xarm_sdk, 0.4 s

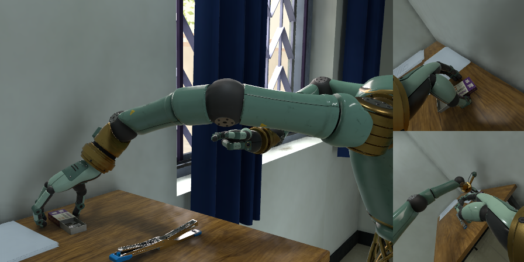R 310 187 132, -64 77 1, 77 64 0, 0, tips 28 65 79, 24 92 102, 4 33 54. L 525 457 14, 30 -4 -95, -17 -99 -1, 49, tips 13 -9 104, 19 -69 105, 5 -74 105. Camera -118 864 291, 62 -77 -16, -78 -62 0
right.set_servo_cartesian([310.2, 187.4, 131.9, 1.6, -89.7, -51.8])
right.set_gripper_position(0)
right.move_thumb(27.7, 65.2, 79.5)
right.move_index(24.3, 92.4, 101.8)
right.move_middle(4.3, 33.3, 54.0)
left.set_servo_cartesian([524.8, 457.3, 14.3, -179.3, -17.8, -9.9])
left.set_gripper_position(517)
left.move_thumb(12.6, -9.5, 104.1)
left.move_index(19.4, -68.6, 105.1)
left.move_middle(5.1, -73.7, 104.9)

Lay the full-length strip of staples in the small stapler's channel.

right.set_servo_cartesian([311.1, 187.6, 131.6, 5.8, -89.7, -56.0])
right.move_thumb(27.7, 66.0, 79.5)
right.move_index(24.4, 92.4, 101.8)
right.move_middle(4.3, 33.4, 53.9)
left.set_servo_cartesian([522.4, 457.7, 24.2, -179.0, -17.7, -13.0])
left.set_gripper_position(485)
left.move_thumb(12.6, -10.6, 104.1)
left.move_index(20.0, -67.5, 105.1)
left.move_middle(5.3, -68.9, 105.4)
